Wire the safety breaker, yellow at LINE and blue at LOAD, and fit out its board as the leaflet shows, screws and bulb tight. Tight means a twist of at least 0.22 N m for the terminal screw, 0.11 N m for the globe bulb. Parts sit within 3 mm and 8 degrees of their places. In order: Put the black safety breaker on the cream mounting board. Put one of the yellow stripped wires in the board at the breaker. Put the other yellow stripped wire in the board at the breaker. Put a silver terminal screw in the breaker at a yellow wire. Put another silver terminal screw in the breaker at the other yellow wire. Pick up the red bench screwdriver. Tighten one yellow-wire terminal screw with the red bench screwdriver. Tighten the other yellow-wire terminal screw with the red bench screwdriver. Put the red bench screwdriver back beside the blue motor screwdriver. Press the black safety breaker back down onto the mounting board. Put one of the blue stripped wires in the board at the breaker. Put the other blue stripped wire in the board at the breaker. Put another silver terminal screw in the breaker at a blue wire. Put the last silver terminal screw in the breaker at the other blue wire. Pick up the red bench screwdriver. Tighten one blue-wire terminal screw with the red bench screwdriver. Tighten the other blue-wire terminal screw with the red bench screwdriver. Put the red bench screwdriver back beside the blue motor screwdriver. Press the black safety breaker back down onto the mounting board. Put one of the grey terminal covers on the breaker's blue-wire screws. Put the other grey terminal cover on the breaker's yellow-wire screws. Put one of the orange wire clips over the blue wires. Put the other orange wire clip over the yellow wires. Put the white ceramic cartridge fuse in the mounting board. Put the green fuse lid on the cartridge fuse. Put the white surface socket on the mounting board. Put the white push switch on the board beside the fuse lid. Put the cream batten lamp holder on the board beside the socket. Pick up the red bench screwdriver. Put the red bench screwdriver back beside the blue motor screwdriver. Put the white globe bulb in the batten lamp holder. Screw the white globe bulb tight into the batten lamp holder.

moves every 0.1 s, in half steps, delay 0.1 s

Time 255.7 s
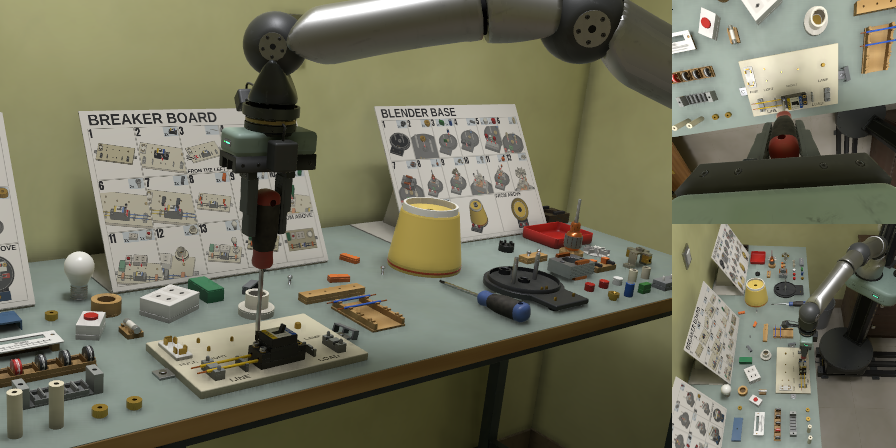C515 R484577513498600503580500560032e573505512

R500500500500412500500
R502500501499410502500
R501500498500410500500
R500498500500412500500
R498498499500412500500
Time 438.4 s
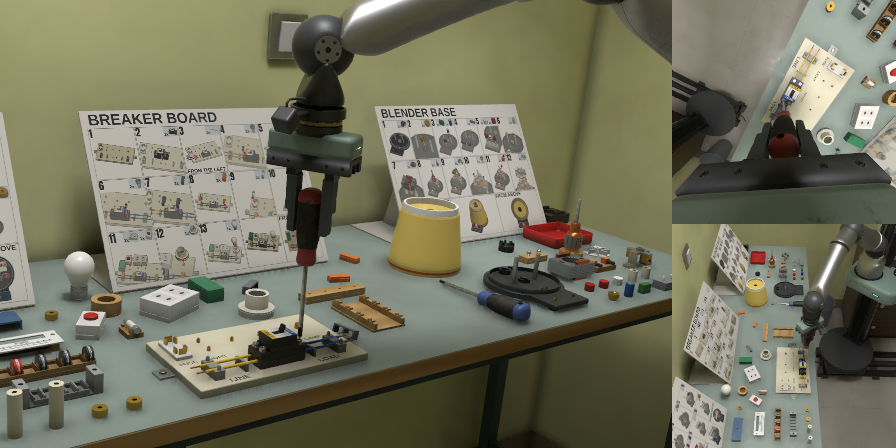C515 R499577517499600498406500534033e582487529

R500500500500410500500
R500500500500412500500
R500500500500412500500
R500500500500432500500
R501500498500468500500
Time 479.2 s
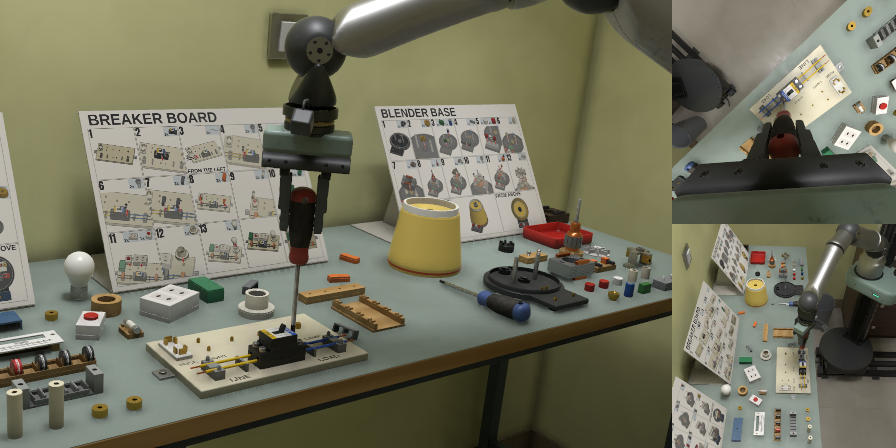C515 R496578521500600497400500505033e581490531

R502508501500558500500
R502510501500558500500
R498510499501556498500
R498510499501556498500
R501508498502558501500
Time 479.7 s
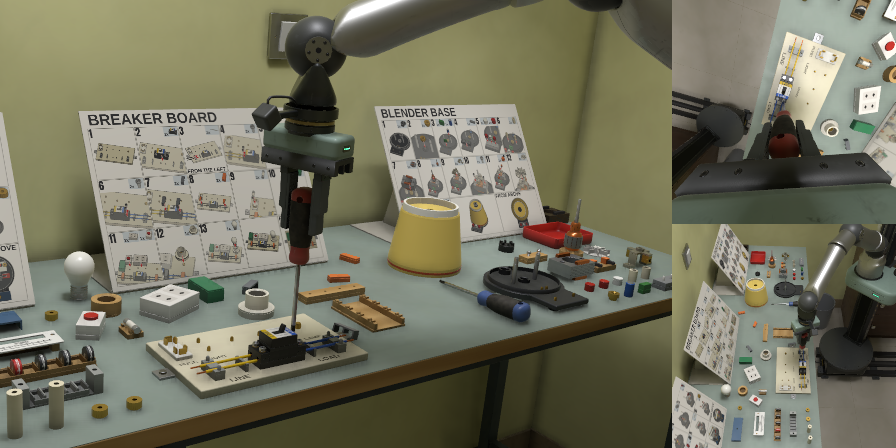C515 R496578521499600497417501556033e581490527

R501510498502558501500
R500508500500558500500
R500510500500558500500
R500510500500558500500
R500510500500558500500
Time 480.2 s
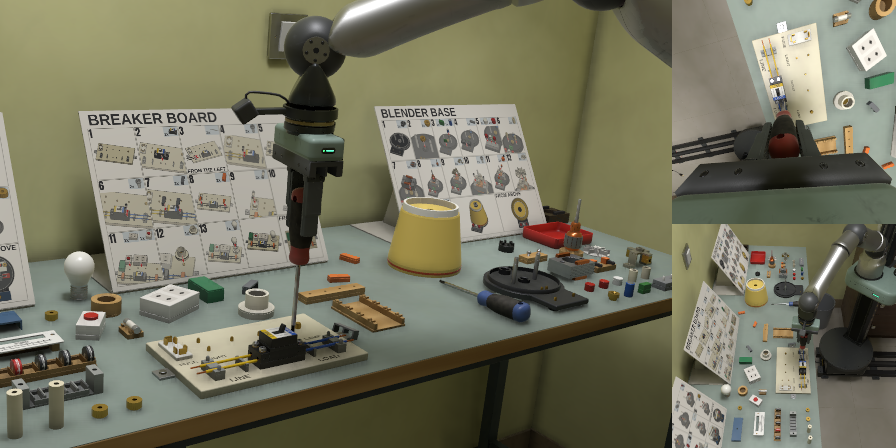C515 R496578521497600498453500588033e581489524

R500510500500558500500
R502510501500556500500
R502510501500556500500
R498510499501558498500
R498510499501558498500
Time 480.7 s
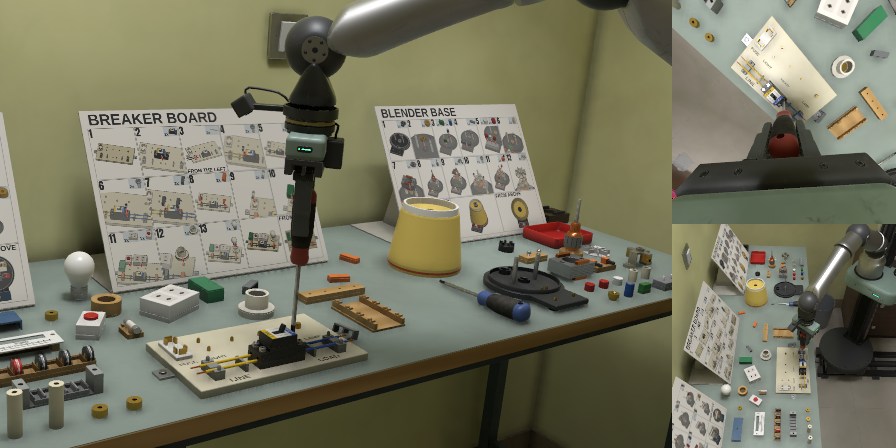C515 R495578521496600500510501599033e581489520

R502510501500558500500
R500510500500558500500
R502510501500558500500
R502510501500558500500
R502510501500558500500
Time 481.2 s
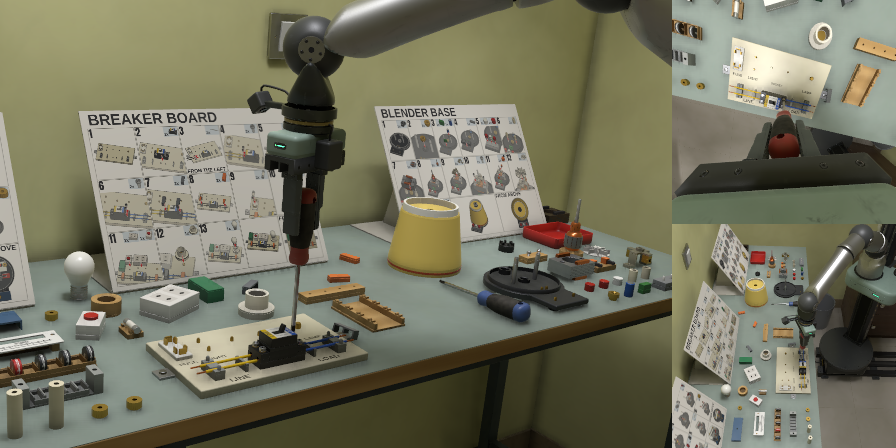C515 R495578522497600501561501580033e581489516

R498510499501558498500
R498510499501558498500
R502510501500556500500
R502510501500556500500
R498508499501558498500
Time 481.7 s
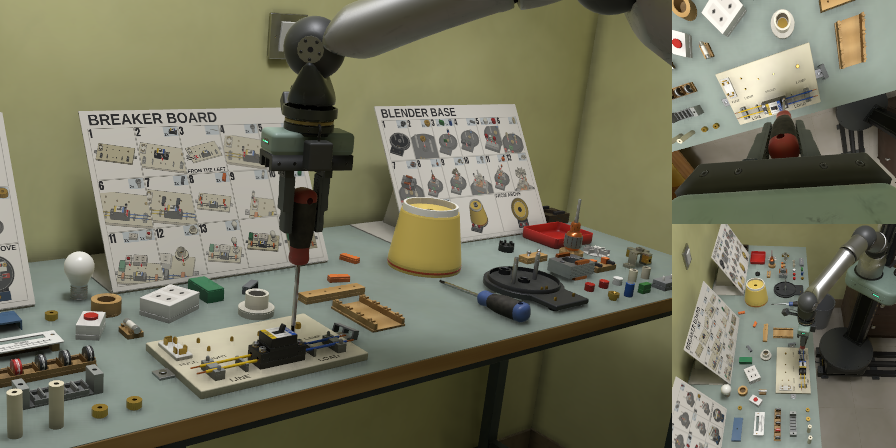C515 R495578522498600502593501537033e581490513

R498510499501558498500
R504510498502558501500
R502510497502558501500
R498510499501558498500
R497510500500558497500
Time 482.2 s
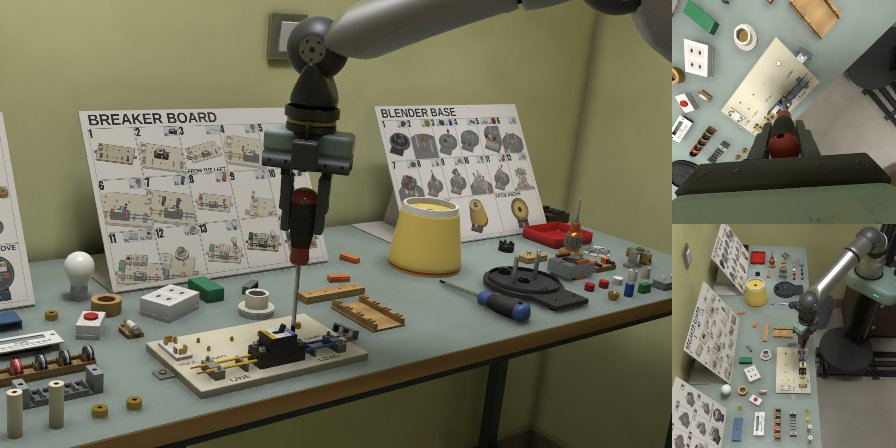C515 R496578522499600503599501483033e581490509

R500510500500558500500
R500510500500558500500
R502510501500558500500
R502510501500556500500
R502508501500556500500
